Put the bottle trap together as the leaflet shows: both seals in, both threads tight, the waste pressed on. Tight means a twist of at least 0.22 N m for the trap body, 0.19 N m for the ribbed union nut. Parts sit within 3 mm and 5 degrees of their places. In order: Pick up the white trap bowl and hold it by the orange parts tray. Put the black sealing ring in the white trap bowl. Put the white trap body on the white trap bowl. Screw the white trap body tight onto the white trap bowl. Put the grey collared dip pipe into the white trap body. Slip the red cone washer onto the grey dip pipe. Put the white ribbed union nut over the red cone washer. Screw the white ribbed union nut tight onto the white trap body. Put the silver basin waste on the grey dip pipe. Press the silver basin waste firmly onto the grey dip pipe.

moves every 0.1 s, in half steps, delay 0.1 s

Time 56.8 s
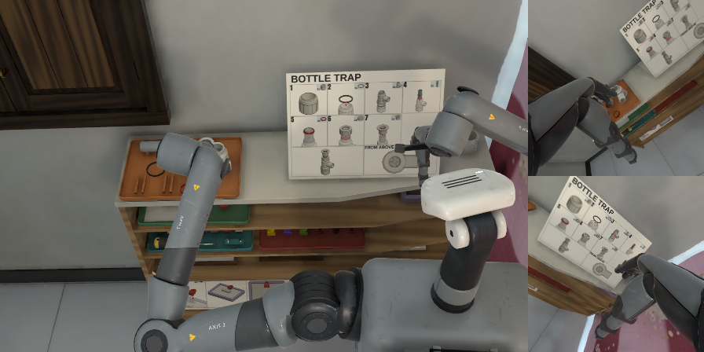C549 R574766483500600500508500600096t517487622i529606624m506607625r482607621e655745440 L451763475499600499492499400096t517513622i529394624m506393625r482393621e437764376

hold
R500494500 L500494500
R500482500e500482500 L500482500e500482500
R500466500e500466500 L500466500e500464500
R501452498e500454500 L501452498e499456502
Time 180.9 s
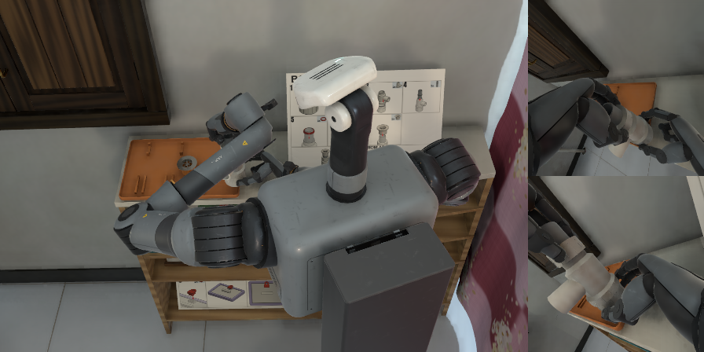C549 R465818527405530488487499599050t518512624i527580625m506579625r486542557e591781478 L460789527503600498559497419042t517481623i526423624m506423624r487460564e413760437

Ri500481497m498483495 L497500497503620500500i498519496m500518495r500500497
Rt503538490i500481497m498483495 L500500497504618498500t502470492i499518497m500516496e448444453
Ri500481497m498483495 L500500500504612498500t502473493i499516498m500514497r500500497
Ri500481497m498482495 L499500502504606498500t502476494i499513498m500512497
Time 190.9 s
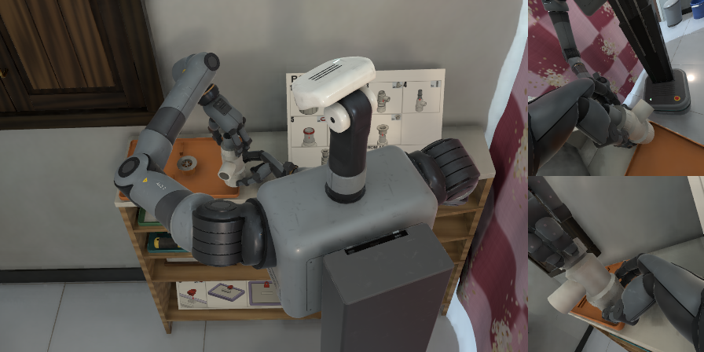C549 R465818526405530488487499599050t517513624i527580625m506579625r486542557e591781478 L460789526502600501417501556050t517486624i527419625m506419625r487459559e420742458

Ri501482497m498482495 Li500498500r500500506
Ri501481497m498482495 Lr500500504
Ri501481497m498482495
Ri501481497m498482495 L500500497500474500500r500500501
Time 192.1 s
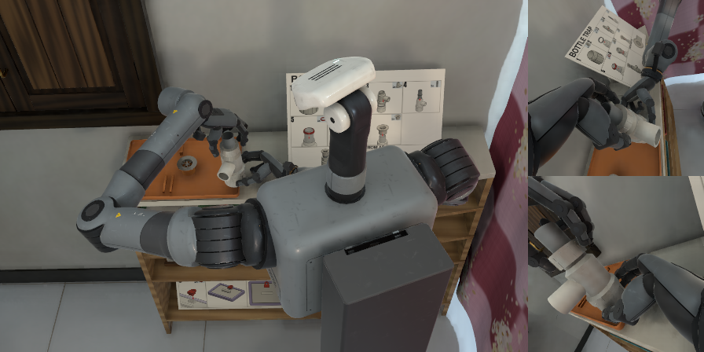C549 R465818526405530488487499599050t517513624i527580625m506579625r486542557e591781478 L460790526501600498422500438060t517492624i527415625m506415625r487460567e404747432

Ri501481497m498482495 L503498503500390500500
Ri501482497m498482495 L503500503499388502500
Ri501482497m498482495 L503500500499386502500
Ri501482497m498482495 L503500500499386502500t500496500i500504500m500505500
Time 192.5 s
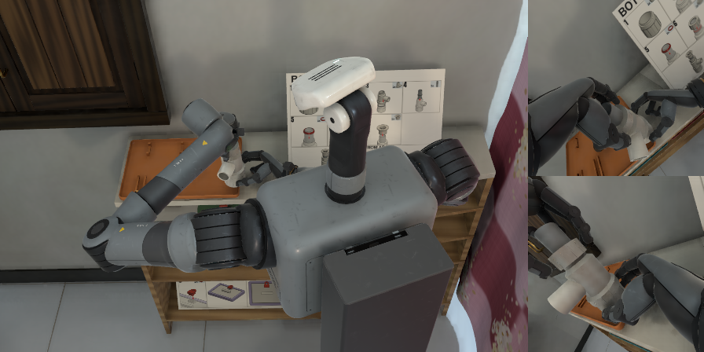C549 R465818526405530488487499599050t517513624i527580625m506579625r486542557e591781478 L459790527502600497492497400060t517492624i527415625m506415625r487460567e407757428

Ri501481497m498482495 L503500500497386503500t500495500i500505500
Ri501481497m498482495 L502498501497404503500i500505500m500505500
Ri501482497m498482495 L503496500499448504500t500496500i500505500m500505500
Ri501482497m498482495 L501500498500484503500t500496500i500505500m500505500
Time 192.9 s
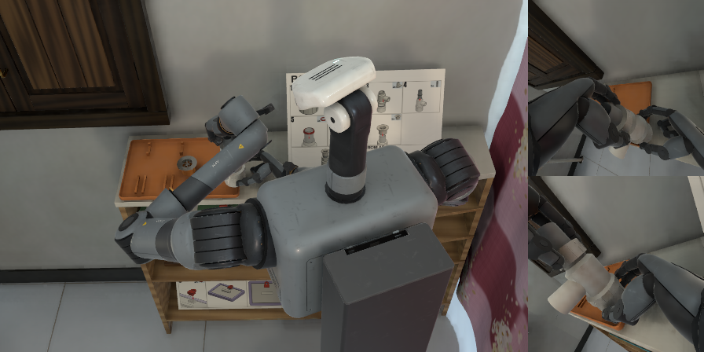C549 R465818526405530488487499599050t517513624i527580625m506579625r486542557e591781478 L459790527504600498566496425051t517488624i527420625m506420625r487460567e420766439

Ri501482497m498482495 Lt500496500i500505500m500505500
Ri501482497m498482495 Lt500501500i500505500m500505500
Ri501482497m498482495 L500498500499500502500t500491499m500505499r500500499
Ri501482497m498482495 Lt502476495i499510498m500510497r500500497
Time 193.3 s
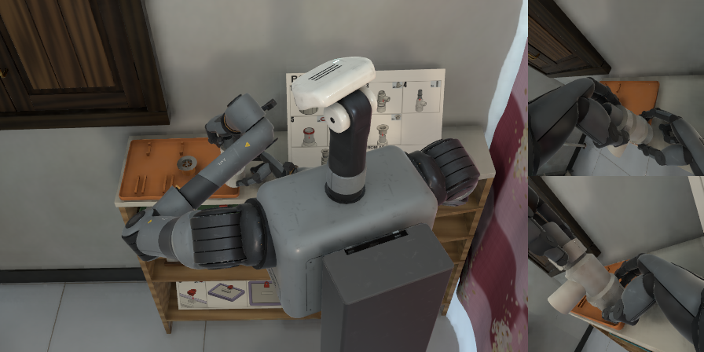C549 R465818526405530488487499599050t517513624i527580625m506579625r486542557e591781478 L459790526503600499571497430045t517486624i526424625m506425625r487460567e421767440

Ri501482497m498482495 Lt503462489i499515496m500515494
Ri501482497m498482495 Li499517496m500516494r500500497
Ri501482497m498482495 Lt504463489i498520496m500519494r500500497
Ri501482497m498482495 Li498520495r500500497
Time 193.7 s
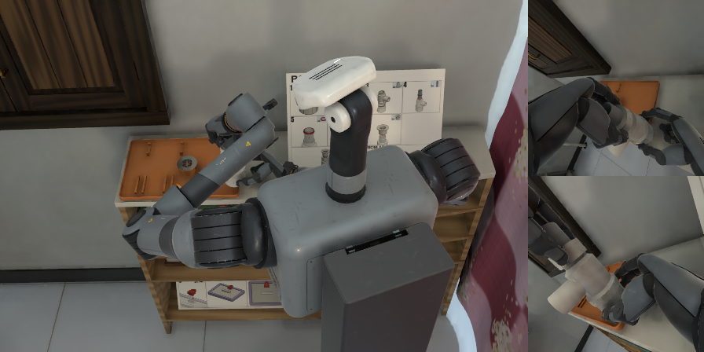C549 R465818526405530488487499599050t517513624i527580625m506579625r486542557e591781478 L460790527503600498571497430041t516483623i526425625m506425625r487460563e421766441

Ri501482497m498482495 L500500500501520498500r500500497
Ri501482497m498482495 L500500500501562498500r500500497
Ri501481497m498482495 L500500497503594500500
Rt504537490i501481497m498482495 L498500496504606498500r500499498e436460440
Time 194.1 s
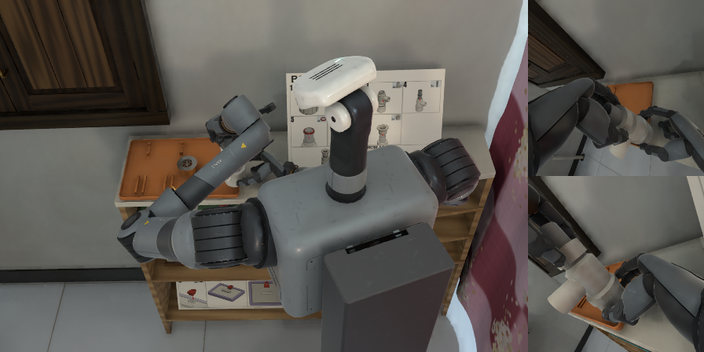C549 R465818527405530488487499599050t517513624i527580625m506579625r486542557e591781478 L460790527503600498555496417041t516483623i526426625m506426625r487460560e417765437

Ri501482497m498482495 L500500497504608498500
Ri501482497m498482495 L500500500504608498500
Ri501482497m498482495 L502500501503608497500r500499499
Ri501482497m498482495 L500500500503608497500
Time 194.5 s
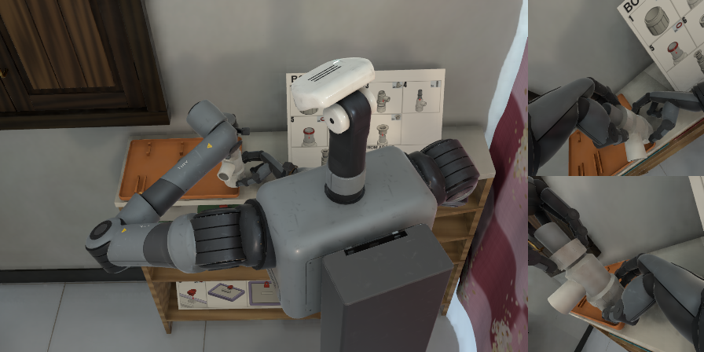C549 R465818526405530488487499599050t517513624i527580625m506579625r486542557e591781478 L460790527501600498480498402041t516483623i526426625m506426625r487459558e406756427

Ri501482497m498482495 L499500502503598497500
Ri501482497m498482495 L499498502503574497500
Ri501482497m498482495 L500498500503558497500
Ri501482497m498482495 L501500498501552498500
